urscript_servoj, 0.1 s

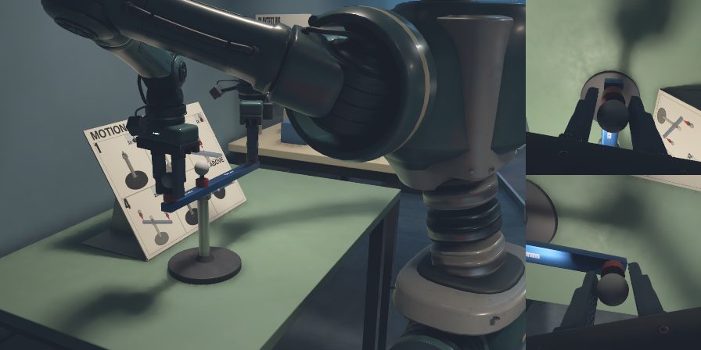R joints 91 33 -93 94 -90 87 -153, 483 -128 200, 0 0 -100, 57 -82 0, 34. L joints 116 37 -126 109 105 -66 153, 433 169 199, 0 0 -100, 100 1 0, 34. Torso joints 445. Base. Camera -262 786 507, 59 -75 -29, -79 -62 0
servoj([1.5798, 0.5762, -1.6225, 1.6422, -1.5658, 1.5211, -2.6770]) # right
rq_move(176) # right
servoj([2.0297, 0.6496, -2.1955, 1.8989, 1.8310, -1.1530, 2.6646]) # left
rq_move(176) # left
set_torso([0.445])
set_base([0.000, 0.000, 0.0000])

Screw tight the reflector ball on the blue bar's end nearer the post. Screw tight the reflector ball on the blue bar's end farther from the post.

servoj([1.5791, 0.5761, -1.6205, 1.6433, -1.5659, 1.5227, -2.9031]) # right
servoj([2.0505, 0.6394, -2.2223, 1.9018, 1.8455, -1.1332, 2.8836]) # left
